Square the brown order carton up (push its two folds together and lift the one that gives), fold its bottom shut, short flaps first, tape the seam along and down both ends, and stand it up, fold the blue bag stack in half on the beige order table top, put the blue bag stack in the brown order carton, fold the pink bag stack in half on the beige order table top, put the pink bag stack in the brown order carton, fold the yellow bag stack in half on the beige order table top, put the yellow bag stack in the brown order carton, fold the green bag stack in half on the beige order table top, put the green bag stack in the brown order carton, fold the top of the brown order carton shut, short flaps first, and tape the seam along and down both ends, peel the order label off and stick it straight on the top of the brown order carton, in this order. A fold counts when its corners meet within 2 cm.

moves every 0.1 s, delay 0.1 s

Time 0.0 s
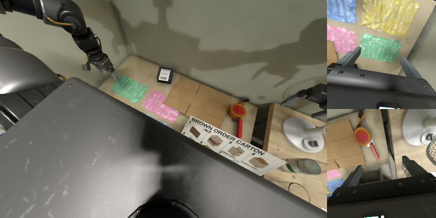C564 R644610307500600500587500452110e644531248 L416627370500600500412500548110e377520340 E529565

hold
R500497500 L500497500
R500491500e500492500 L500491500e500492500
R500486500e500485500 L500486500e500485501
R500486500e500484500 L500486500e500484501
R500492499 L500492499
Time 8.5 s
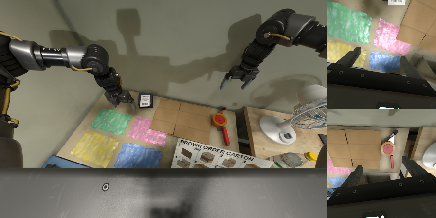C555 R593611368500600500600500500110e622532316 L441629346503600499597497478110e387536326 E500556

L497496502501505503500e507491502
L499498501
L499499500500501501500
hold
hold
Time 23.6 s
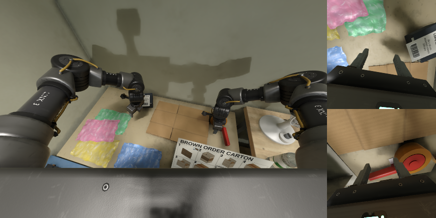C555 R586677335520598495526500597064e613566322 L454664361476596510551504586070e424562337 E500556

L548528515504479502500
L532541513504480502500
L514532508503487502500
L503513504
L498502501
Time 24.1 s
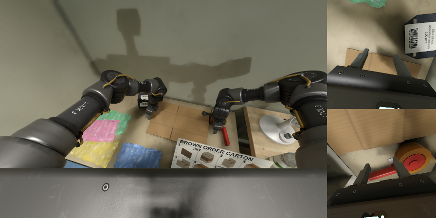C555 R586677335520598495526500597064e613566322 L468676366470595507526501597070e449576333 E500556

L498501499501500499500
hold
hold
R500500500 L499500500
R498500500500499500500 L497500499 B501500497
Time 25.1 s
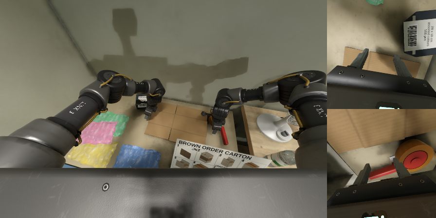C555 R585677335520598495525500597064e612567322 L466676364470595508525500597070e444575333 E500556

R494499504500498500500 L492500498
R493499504 L492500498500498500500
L494500499
R498500502 L498500499
hold
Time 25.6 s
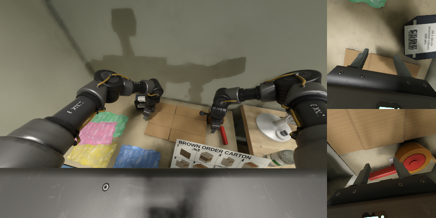C555 R583677337520598495523500597064e610567324 L463676363470595507523500597070e442575334 E500556

R500500500
hold
hold
hold
R499516498500501499500 L502516504500502500500
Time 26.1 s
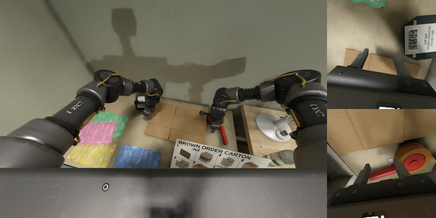C555 R583676337520598495523500597064e610567324 L463676363470595507523500597070e442575334 E500556

R498531496499502499500 L504532507500503500500
R498536496499502499500 L504538504
R499530500500501500500 L504531502
R498523500 L503524500
R498516500501500501500 L501516499
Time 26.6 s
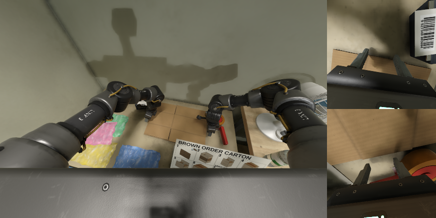C555 R582691336521598494525501597064e605578323 L465692365470595507525500597070e451587328 E500556

R494508501 L502509498
R490503502 L504503499
R486500504 L506501499
R486498504 L506501498
R486493504e493494506 L508501497
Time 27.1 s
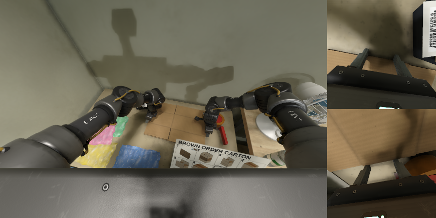C555 R579694336522597494526500597064e602580324 L465694365468595508525500597070e454589326 E500556

R488485503
R489478503
R490474503 L511501497
R493470502501500504500 L514501496498500493500
R495466502501500505500 L517502495497500489500
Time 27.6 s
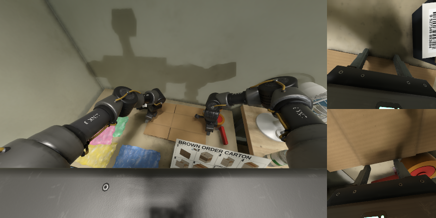C555 R579683336522597494526500597064e604573326 L465694365469595508525500597070e454589327 E500556

R493463502502500507500 L518502495496500485500
R490461503502500509500e521471494 L520501494495500482500
R491463503503500510500 L527501492495500480500
R493465503503500512500 L536500490494500479500
R493468502503500513500 L544498489494500477500
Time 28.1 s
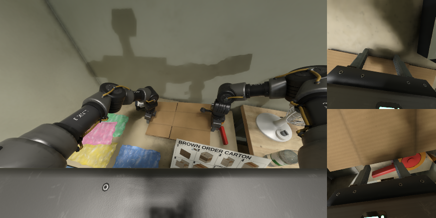C555 R581665336512599497525500597064e618559321 L471694364492600502525500597070e441587330 E500556

R489471503503500513500 L549496488493500474500
R481476505503500510500 L551494488493501472500
R471479508 L552492488492501471500
R468484509500500502500 L547492488492500473500
R477486507498501497500 L523496494494499477500
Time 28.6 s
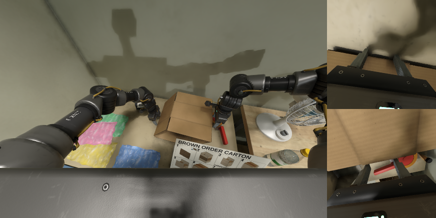C555 R575652338503600500525499597064e621552318 L488693359531595491526500597070e431591328 E500556

R474490507497500493500e460490528 L519497495495500479500
R471494507497500490500 L514498496495500481500
R470499508497500490500e444494531 L511498497495500482500
R470504508497500490500e441495527 L509498498496500483500
R472507508498500490500e442499522 L508498498497500487500e498508496
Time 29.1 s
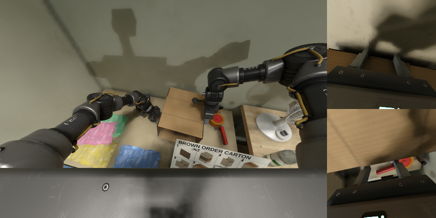C555 R561651341518598495526501597064e597549332 L495692357559579484526500597070e428598325 E500556

R472510507498500491500e444506517 L506498498498500491500e502508495
R468514508498500494500 L499495500499500495500
R464519509499500496500 L490495501
R462523510500500499500 L481495505
R465523509501499501500 L479496505
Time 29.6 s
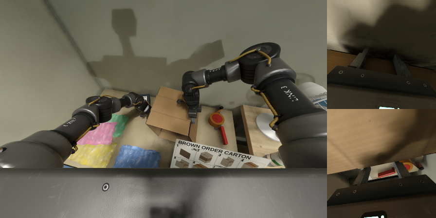C555 R544659346528596492526501597064e570556338 L493690358566573483525500597070e425599324 E500556

R478515506501499502500 L485497504
hold
hold
hold
hold
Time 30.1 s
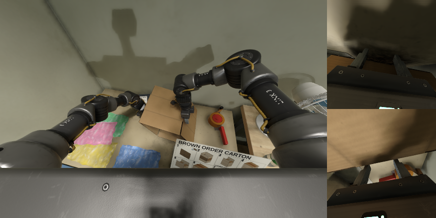C555 R539662347527596493525500597064e565559338 L488689359567572483525500597070e422598324 E500556

hold
R510491497501500504500
R524481493502500508500
R538478491504500515500
R542483489506500522500e601482473 L501499499502500501530
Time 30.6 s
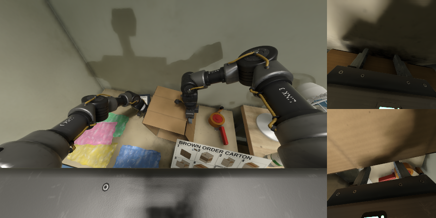C555 R547657345517598496525500597064e584554336 L489689359567573483526500597070e423598324 E500556

R539491489507501527500 L500491499511501497500
R531498490508500528536 L498481500522501493500e442508482
R519506495514496523500 L496473501529501490500
R510512500521493517500 L495471502530501489500
R507515503525493513500 L497473502530502489500
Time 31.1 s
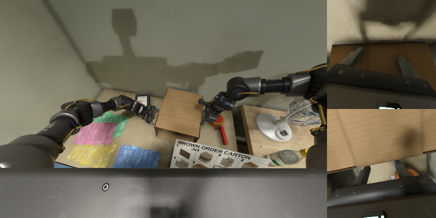C555 R560657342476596516522489597079e627558314 L488680359574567507525463589100e399601316 E500556

R508516503526493512500 L500476503530502489500
R510517503526493513500 L503480504530501489500
R510516502526493513500 L504484505529501489500
R510514502526493512500e517530458 L504487506530501489500
R509513502526493512500e508530468 L504488507530502489500
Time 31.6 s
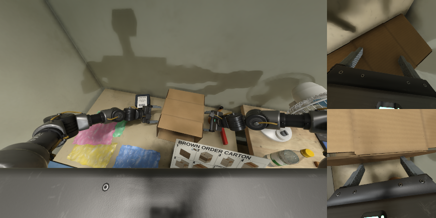C555 R564665344454574549516452586100e642574289 L489670362585541533517420557100e388608304 E500556

R509513502527492512500e501532476 L504490507530502489500
R510513501525493511500 L504491507528501490500
R507508499517495508500 L504495503518500493500
L502498501
hold
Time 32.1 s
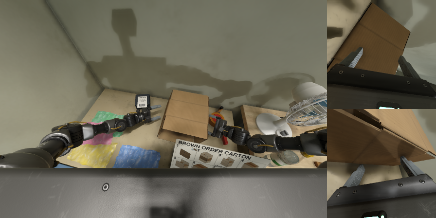C555 R567670344439547564518430569100e641585281 L491666364589516542506403523100e392616298 E500556

R498500500 L499500500500500500500
hold
hold
hold
R500500499
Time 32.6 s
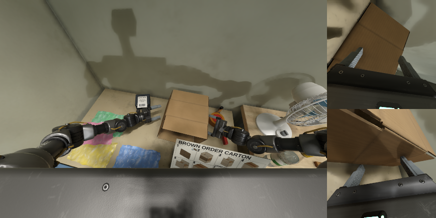C555 R567669344439546564518430569100e641586281 L491666364589516542506403523100e393616298 E500556

hold
hold
hold
hold
R499498502 L504505500
R497498505 L508509499500499500500
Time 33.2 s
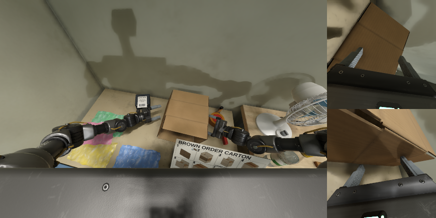C555 R567669344439547564518430569100e641586281 L491666364589516542506403523100e393616298 E500556

R493501506 L512510498
R490505504 L511509498
R490505502500499500500 L511505497
R490501503 L510503496
R492493503 L508495497
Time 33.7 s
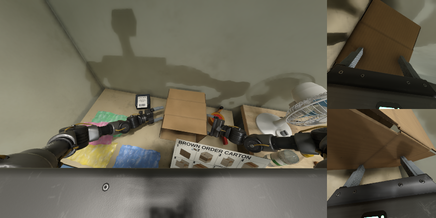C555 R564671346439547564517430569100e639587284 L496670364589516544506403523100e398618298 E500556

R494483502 L507486497
R495467503 L507469497
R494454502e513474495 L507454497e481481509
R493446501e514470493 L505446496e479477511
R491446500e513472491 L504446495
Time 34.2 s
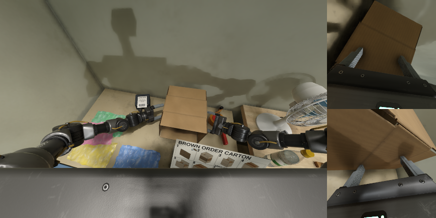C555 R564657346439548563516430569100e645576281 L496657363588517544508403523100e389611301 E500556

R489448499e511476490 L502448494
R487451497e509480490 L499451492
R484461496e506485495 L497460490
R484470496 L496470490
R487483497 L500483493
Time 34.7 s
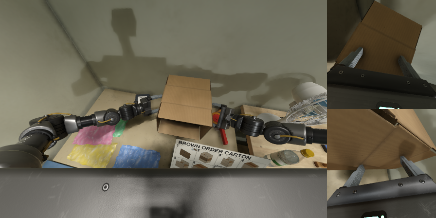C555 R561635344439548563516430569100e650566276 L493635361588518545508403523100e378601302 E500556

hold
R494498502501500502500
hold
hold
hold
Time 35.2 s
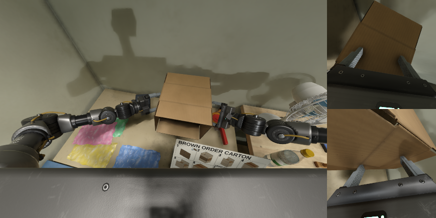C555 R559632343439548563516430569100e650565275 L491632361588517544507403523100e377600301 E500556

hold
B500500501
B500500504
B500500507
B500500510
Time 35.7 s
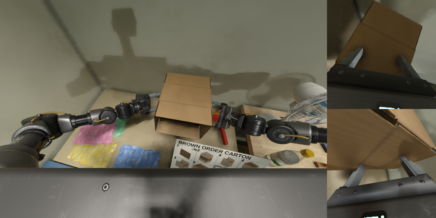C555 R559632343439548563516430569100e650565276 L491632361588517544507403523100e377600301 E500556

B500500512
B500500514
B500500516
L507498496 B500500517
B500500518
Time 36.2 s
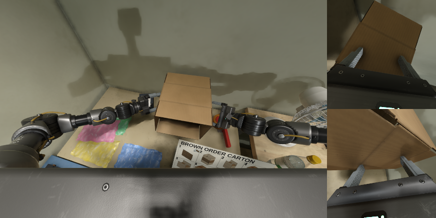C555 R559632343439548563516430569100e650565276 L491632361588517544507403523100e377600301 E500556

B500500517
B500500517
B500500517
B500500516
B500500514
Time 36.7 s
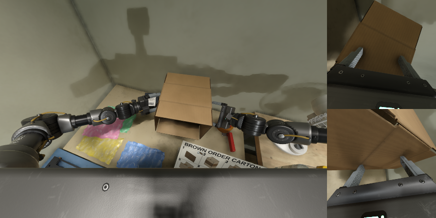C555 R559632343439548563516430569100e650565276 L491632361588517544507403523100e377600301 E500556

B500500512
B500500510
B500500507
B500500504
hold
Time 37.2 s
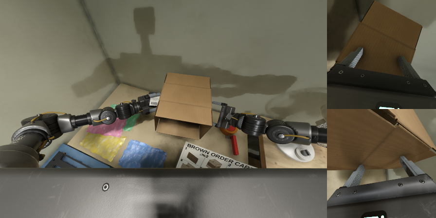C555 R559632343439548563516430569100e650565276 L491632361588517544507403523100e377600301 E500556

B500500502
B500500504
B500500507
B500500510
B500500512
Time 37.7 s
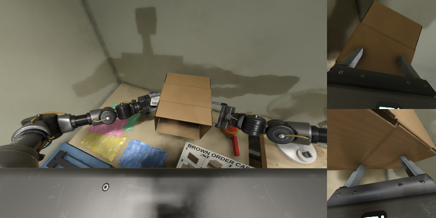C555 R559632343439548563516430569100e650565276 L491632361588517544507403523100e377600301 E500556

B500500514
B500500516
B500500517
B500500518
B500500518
